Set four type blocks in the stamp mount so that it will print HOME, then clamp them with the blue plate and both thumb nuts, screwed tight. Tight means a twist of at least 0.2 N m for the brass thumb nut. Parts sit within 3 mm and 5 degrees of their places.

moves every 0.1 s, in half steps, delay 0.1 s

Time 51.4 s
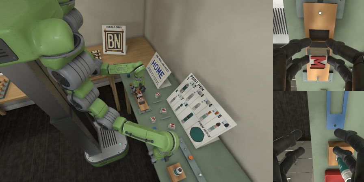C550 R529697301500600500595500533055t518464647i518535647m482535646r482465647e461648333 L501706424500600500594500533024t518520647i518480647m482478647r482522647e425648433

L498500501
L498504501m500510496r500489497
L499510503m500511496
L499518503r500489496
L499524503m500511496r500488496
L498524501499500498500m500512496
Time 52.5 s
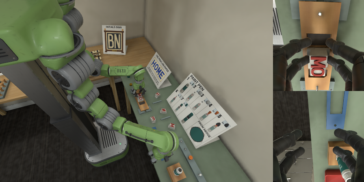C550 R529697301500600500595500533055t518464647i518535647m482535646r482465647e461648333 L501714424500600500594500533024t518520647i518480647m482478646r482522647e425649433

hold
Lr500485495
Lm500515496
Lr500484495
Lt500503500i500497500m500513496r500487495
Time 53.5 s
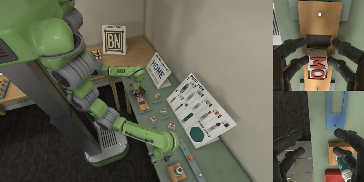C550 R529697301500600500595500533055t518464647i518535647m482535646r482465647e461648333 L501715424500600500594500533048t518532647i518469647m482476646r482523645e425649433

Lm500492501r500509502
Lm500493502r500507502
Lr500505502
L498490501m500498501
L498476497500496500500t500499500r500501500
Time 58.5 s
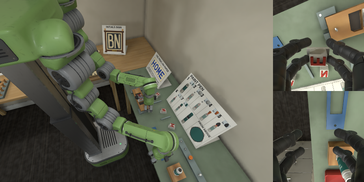C550 R529697301500600500595500533055t518464647i518535647m482535646r482465647e461648333 L517700385501600499511501599024t518520647i518480647m482477648r482522648e446642418

L455496615503580501500m500508497
L454502618504582502500r500493497
L455508615504580502500m500508497r500492497
L458520609503574501500m500509497
L462532595503566501500
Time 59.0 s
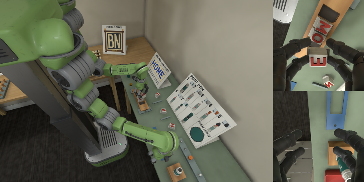C550 R529697301500600500595500533055t518464647i518535647m482535646r482465647e461648333 L505699416501600499575500566024t518520647i518480647m482477647r482522647e430647431

L472534569503548501500m500510497r500491497
L483528544503530501500
L491516521500514500500m500510497r500490497
L495506507500504500500m500511497
Lr500489497
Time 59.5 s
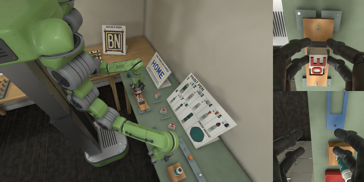C550 R529697301500600500595500533055t518464647i518535647m482535646r482465647e461648333 L499706432500600499594500533024t518520647i518480647m482478647r482522647e422648434

hold
Lm500512497
L496504500m500512496r500488497
L496510500m500513496
L496518500r500487497
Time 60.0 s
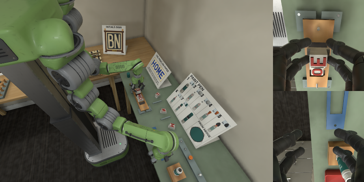C550 R529697301500600500595500533055t518464647i518535647m482535646r482465647e461648333 L499707432500600500595500533024t518520647i518480647m482478647r482522647e422648434

L497524499m500513496
L498524501r500486496
L498522501m500514496
L498518501
L498514501r500485496
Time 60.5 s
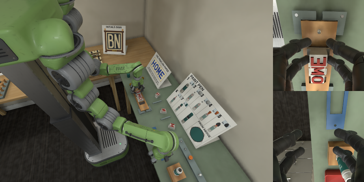C550 R529697301500600500595500533055t518464647i518535647m482535646r482465647e461648333 L499713432500600500594500533024t518520647i518480647m482478647r482522647e422649434

L498510501m500515495r500485495
L497506502
L497504502m500516495r500484495
hold
Lr500484495
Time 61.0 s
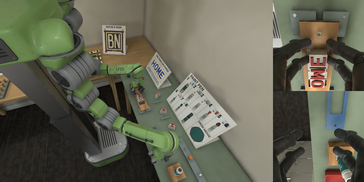C550 R529697301500600500595500533055t518464647i518535647m482535646r482465647e461648333 L499715432500600499594500533024t518520647i518480647m482478647r482522647e422650434

Lm500517495
Lt500503500i500497500m500514495r500486495
Lt500508500i500492500m500508496r500492496
Lt500513500i500486500m500501497r500500497
Lt500512500i500487500m500497497r500504497
Lm500495498r500506498
Lm500493499r500507499
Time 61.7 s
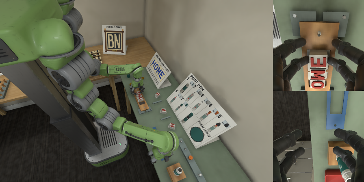C550 R529697301500600500595500533055t518464647i518535647m482535646r482465647e461648333 L499716432500600500594500533047t518532647i518469647m482477645r482524645e421650434

Lm500491502r500509502
Lm500492502r500508502
R498500504 L498496501m500494502
R499500519500498500500 L498488501r500503501
R500502537500496500500t500501500 L498478501
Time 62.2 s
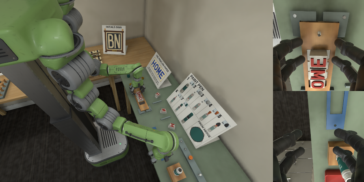C550 R529697301500600500595500533055t518464647i518535647m482535646r482465647e461648333 L499715432500600500594500533054t518535647i518465647m482466646r482534646e421650434

R503502567500494500500 L494462510
R507500593500492500500i500499500m500499500r500501500 L489452525
R507498609499490498500 L477458552
R506498616501490497500t500501500 L465474580501500502500
R507498618502490499500 L455488599
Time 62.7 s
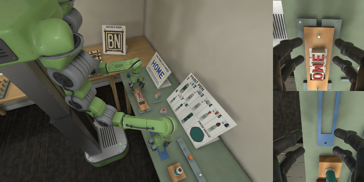C550 R531698320499600499592501539054t518465647i518535647m482535646r482465647e457649338 L496706437501600500594500533054t518535647i518465647m482465646r482536647e419648435

R507500618503490501500i500499500m500499500r500501500 L451496608
R507500618502490499500 L449500609
R507500618502490499500t500501500i500499500 L447500608
R509498617502490499500 L442500609
R509498617503490501500i500499500m500499500r500501500 L439500608
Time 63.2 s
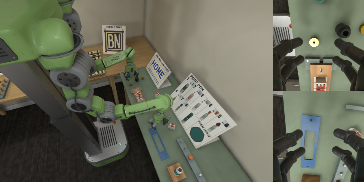C550 R533698352500600499588501547052t518466647i518534647m482534647r482466647e458650344 L484704466500600499594500533054t518535647i518465647m482465646r482536647e413647436

R509498617504490500500t500501500 L438500606
R509496617503488498500 L437500604503500501500
R509498617502488499500i500499500m500499500 L435500604
R509498617502490499500t500501500r500501500 L435498604
R508498615502490499500i500499500 L435498604
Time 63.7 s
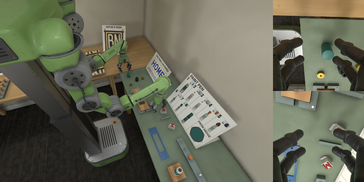C550 R535698384500600499583501556051t518467647i518533647m482533647r482467647e466648353 L467704494501600499594500533054t518535647i518465647m482465646r482536647e414646439

R508500615502490499500 L438496602
R509512612502490499500 L444484587
R509526605504490500500 L455470567
R508542592504492500500 L474464540
R506552579503494498500 L488466516
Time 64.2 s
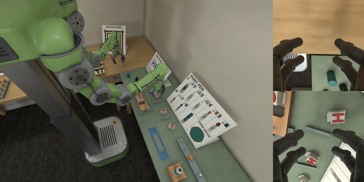C550 R537702415499600499578501563049t518468647i518533647m482533647r482468647e477642368 L452701519501600499595500533054t518535647i518465647m482465646r482536647e417644450

R505546557503494498500 L497478502
R505530536
R503512517
hold
R499498498
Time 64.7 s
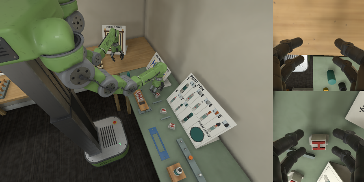C550 R539712429500600499575501566049t518468647i518533647m482533647r482468647e483636378 L450697521500600500594500533054t518535647i518465647m482465646r482536647e418643451

hold
L499498498
hold
hold
R500498496 L500498496
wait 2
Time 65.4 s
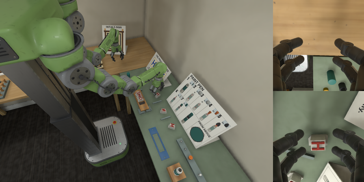C550 R539712430500600500575500566049t518468647i518533647m482533647r482468647e482636378 L450697521500600500594500533054t518535647i518465647m482465646r482536647e418643451

hold
R501506497
R501512497
R500520496
R498528497
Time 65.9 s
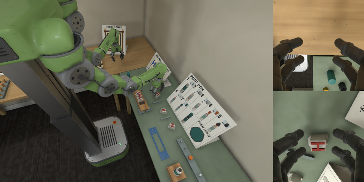C550 R539713429500600500575500566049t518468647i518533647m482533647r482468647e483636378 L450697521500600500594500533054t518535647i518465647m482465646r482536647e418643451

R498524497
R498514497t500503500i500497500m500497500r500503500
R498506497t500509500i500491500m500492500r500508500
Rt500512500i500488500m500488500r500512500
Rt500504499i500494499m500494499r500506499
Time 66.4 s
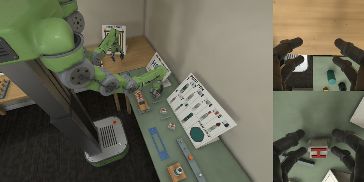C550 R539719429500600500575500566043t518471647i518530647m482530647r482470647e484635379 L450697521500600500594500533054t518535647i518465647m482465646r482536647e418643451

Rt500513496i500481494m500481494r500519494
Rt500502500i500497500m500499500r500501500
Rt500510497i500487496m500486496r500514496
Rt500515494i500480491m500472489r500528489
Rt500519491i500474487m500467485r500533485
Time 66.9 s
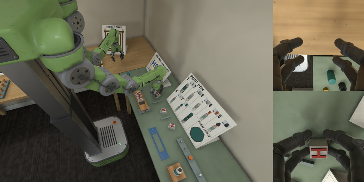C550 R539719429500600500575500566017t518483645i518515645m482523646r482477646e484635379 L450697521500600500594500533054t518535647i518465647m482465646r482536647e418643451

R498490497t500492504i500511505m500498501r500502501
R498478497500496500500t500488505i500517507m500498501
R493462492500484500500i500516506
R485446486500466500500m500495499r500504499
R476436477500442500500r500505499
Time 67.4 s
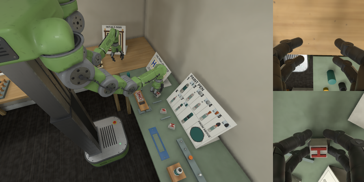C550 R539714429500600500571500570020t518482646i518517646m482523648r482477648e482637377 L451697521500600500594500533054t518535647i518465647m482465646r482536647e418643451

R469430469498420501500m500494499
R464428465498408501500r500506498
R463428463498406501500m500493498
R463432463498404501500r500507498
R464442465497402502500r500507498
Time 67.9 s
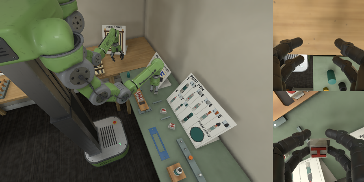C550 R531696421501600501508499600023t518480647i518520646m482523648r482477647e473642369 L450697521500600500594500533054t518535647i518465647m482465646r482536647e418643451

R464464465497402502500m500492498r500508498
R463490463498402501500
R463518463498404501500m500492497r500509497
R463538463498404501500m500491497
R463548463498404501500r500510497
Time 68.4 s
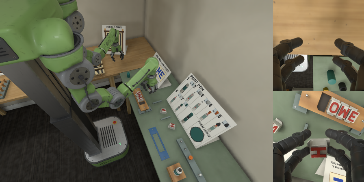C550 R521689412501600501426500567023t518480647i518520646m482522647r482477647e465643361 L450697521500600500594500533054t518535647i518465647m482465646r482536647e418643451

R463552463498404501500m500490497r500510497e461506464 Le500502500
R465550467500408500500r500511497
R466548469500416500500
R475536475500436500500m500489497
R484522484500458500500r500512496
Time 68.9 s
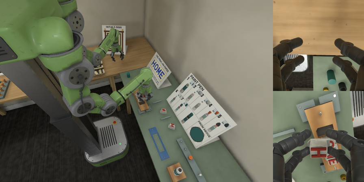C550 R512703403500600500401500486023t518480647i518520646m482522647r482478647e454646352 L450697521500600500594500533054t518535647i518465647m482465646r482536647e418643451

R492510491502480499500m500488496
hold
R499500498500500500500r500513496
Rm500487496
hold
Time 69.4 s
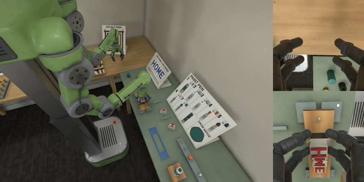C550 R510706401500600500406500467023t518480647i518520646m482522647r482478647e452646350 L450697521500600500594500533054t518535647i518465647m482465646r482536647e418643451

Rm500486496r500514496
hold
R496498498
Rm500485495r500515495
hold
Rr500516495
Rm500484495
hold
R499502498
R499506498m500483494r500517495
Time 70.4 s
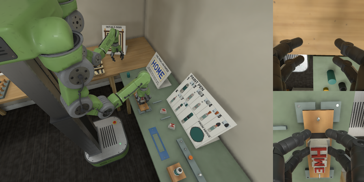C550 R509706401500600500406500467023t518480647i518520646m482522647r482478647e452646349 L450697521500600500594500533054t518535647i518465647m482465646r482536647e418643451

R500512496
R500520496
R499524498m500482494r500518494
R499524498
R499520498
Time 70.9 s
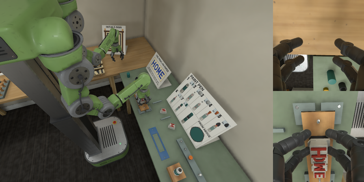C550 R509710401500600500406500467023t518480647i518520646m482522647r482478647e452647349 L450697521500600500594500533054t518535647i518465647m482465646r482536647e418643451

R499516498
R499512498m500481493r500519493
R499508498
R499506498m500480493
Rr500520493
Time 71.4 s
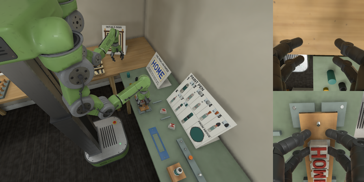C550 R509715401500600500406500467023t518480647i518520646m482522647r482478647e452648350 L450697521500600500594500533054t518535647i518465647m482465646r482536647e418643451

hold
Rm500479493
hold
Rt500494500i500506500m500485494r500514494
Rt500488500i500512500m500492495r500508495
Rt500485500i500515500m500498496r500501496
Rm500500497r500499497
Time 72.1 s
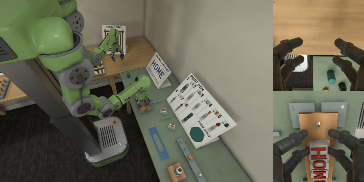C550 R509715401500600500406500467038t518472647i518527647m482522646r482478646e452648349 L450697521500600500594500533054t518535647i518465647m482465646r482536647e418643451

R499498498500502500500m500503498r500497498
Rm500505499r500496499
Rm500506500r500494500
Rm500509502r500491502
R499494498m500508503r500492503
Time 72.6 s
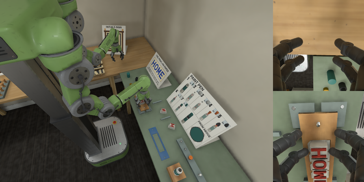C550 R509715401500600500405500468055t518465647i518535646m482528644r482472644e452648350 L450697521500600500594500533054t518535647i518465647m482465646r482536647e418643451

R499488498
R498474497m500503501r500497501
R498458497
R499456498
R500464500
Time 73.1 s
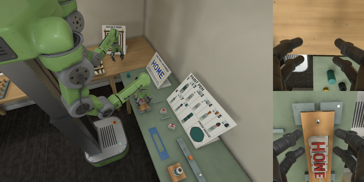C550 R509708401500600500405500468055t518464647i518535646m482535646r482465646e452647349 L450697521500600500594500533054t518535647i518465647m482465646r482536647e418643451

R499476498
hold
hold
hold
R499498498t500498501i500502501m500503501r500498501
Rt500489503i500511503m500512503r500488503
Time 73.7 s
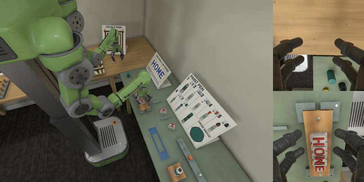C550 R509704401500600500405500468055t518464647i518535646m482535646r482465646e452646349 L450697521500600500594500533054t518535647i518465647m482465646r482536647e418643451

Rt500475503i500525503m500525503r500475503
Rt500470500i500530500m500532500r500467500
Rt500474497i500528497m500528497r500472497
Rt500485497m500517497
Rt500491498r500493498
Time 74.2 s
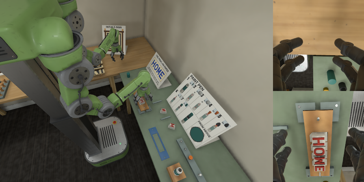C550 R509704401500600500405500468116t518434648i518565649m482567648r482433648e452646350 L450697521500600500594500533054t518535647i518465647m482465646r482536647e418643451

hold
Rt500498500
Rt500501500
R503500494499506498500t500504501i500497501m500497501r500503501
R512500484499520498500t500510503i500488504m500488504r500512504
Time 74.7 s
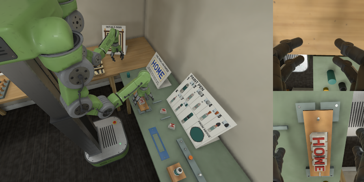C550 R509704401500600500405500468126t518425647i518573647m482574647r482426646e452646350 L450697521500600500594500533054t518535647i518465647m482465646r482536647e418643451

R528498468502544499500t500505500i500495500m500495500r500505500
R543498450502568499500r500503499
R552500438500584500500t500505498i500496498m500497498r500504498
R558500432500594500500t500505500i500499500m500499500r500501500
R560498431500596500500t500509502i500485503m500485503r500515503
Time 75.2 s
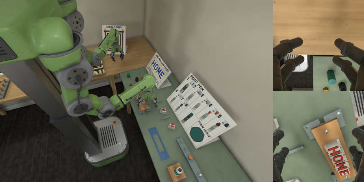C550 R518704391500600500401500516117t518433647i518566647m482567647r482434647e454647349 L450697521500600500594500533054t518535647i518465647m482465646r482536647e418643451

R559498430500598500500t500500499i500498499m500498499r500502499
R555498430499598498500t500504499i500494499m500494499r500507499
R551498427499596498500t500507499i500495498m500495498r500505498
R537498424499596498500t500509500i500491499m500491499r500509499
R520498417500598500500t500509500i500490500m500490500r500511500
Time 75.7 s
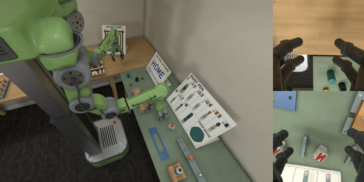C550 R534704372500600501453500588099t518441647i518557647m482558647r482444647e461647348 L451697521500600500594500533054t518535647i518465647m482465646r482536647e418643451

R504500413500598500500t500508499i500489497m500489499r500511497
R495502411497596499500t500507500i500488493m500489495r500512493
R490514409497596499500t500506500i500488489m500489491r500512488
R490530409500596500500t500506497i500495493m500494493r500505493
R491546411500594500500t500507493i500496493m500496493r500504493
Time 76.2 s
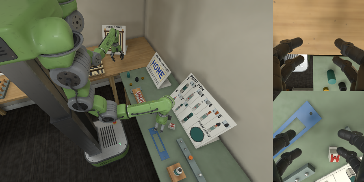C550 R536705349501600500542500591069t518454647i518538641m482540643r482462640e459649343 L450697521500600500594500533054t518535647i518465647m482465646r482536647e418643451

R493558414500590500500t500508490m500497494r500501497
R495556430497576499500t500505493
R495540450497552499500t500504494
R496522472499530498500t500504499i500497499m500497499r500503499
R497508490t500506501i500490497m500490497r500510497
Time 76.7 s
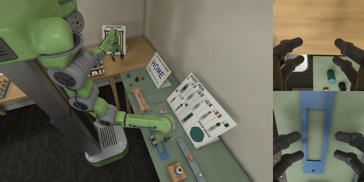C550 R535719328500600500592500538054t518464636i518534634m482535634r482465634e458651339 L451697521500600500594500533054t518535647i518465647m482465646r482536647e418643451

Rt500500499i500501500m500500501r500499500
Rt500499498i500503501m500503501r500497501
hold
R499498498500500500500
R499500498m500501500
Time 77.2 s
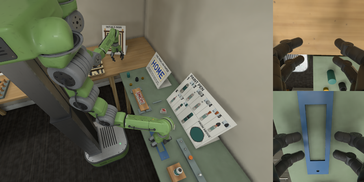C550 R534720327501600500594499533052t518466634i518534634m482534634r482466634e458651339 L450697521500600500594500533054t518535647i518465647m482465646r482536647e418643451

R497506499
R496512498
R496520498
R496526498501502502500
R497522499
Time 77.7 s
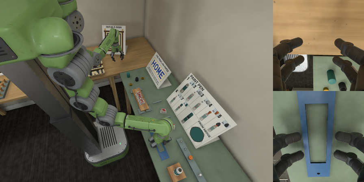C550 R534723327500600500594500533052t518466634i518534634m482535634r482466634e458652339 L450697521500600500594500533054t518535647i518465647m482465646r482536647e418643451

R499514498500500500500t500502497i500497497m500497497r500503497
R499508498t500504497i500495497m500495497r500505497
R497506499t500500499
Rt500501501i500497500m500497500r500503500
Rt500504501i500495500m500495500r500506500
R497500499t500504500
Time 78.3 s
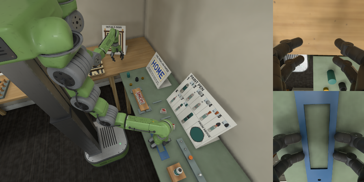C550 R534726327500600500594500533050t518466632i518532631m482532631r482467632e459652339 L450697521500600500594500533054t518535647i518465647m482465646r482536647e418643451

R497496499
R497490499
R498478504500496500500t500503499i500494498m500494498r500505498
R499458519499482498500t500504499i500493498r500506498
R499444539500466500500m500493498r500507498
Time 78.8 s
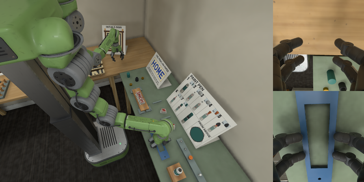C550 R534723327500600500594500534048t518468633i518531632m482532632r482469633e458652339 L451697521500600500594500533054t518535647i518465647m482465646r482536647e418643451

R501434562500444500500t500505498i500492497m500492497r500508497
R502432581500426500500t500506498i500491497m500491497r500509497
R502442593501414502500t500507498i500490497m500490497r500510497
R503458599501408502500i500489496m500489496r500511496
R505476605501404502500t500508497i500488496m500488496r500512496
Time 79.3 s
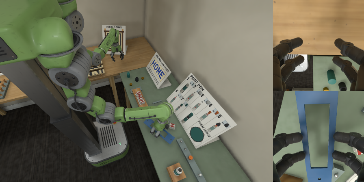C550 R534707345500600499562500579047t518468633i518531632m482531632r482469633e457650342 L450697521500600500594500533054t518535647i518465647m482465646r482536647e418643451

R502490609501402502500
R496496610503400501500t500509496i500486495m500486495r500514495
R486500605503400501500
R469498600502398499500
R451498597502398499500
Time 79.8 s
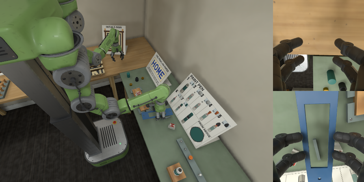C550 R534705374500600499474501597047t518468633i518531632m482531632r482469633e462648348 L451697521500600500594500533054t518535647i518465647m482465646r482536647e418643451

R438498590503400501500
R434498586501400502500
R432500587501400502500
R432506587503402501500
R435518580503408501500
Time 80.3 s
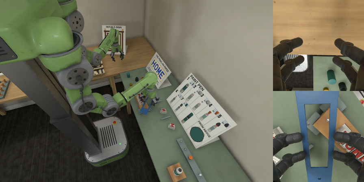C550 R518704399500600499406501534047t518468633i518531632m482531632r482469633e457647353 L450697521500600500594500533054t518535647i518465647m482465646r482536647e418643451

R443528569501418502500
R457530550501438502500
R474524531503462501500
R486514512503484501500
R497502502503496501500
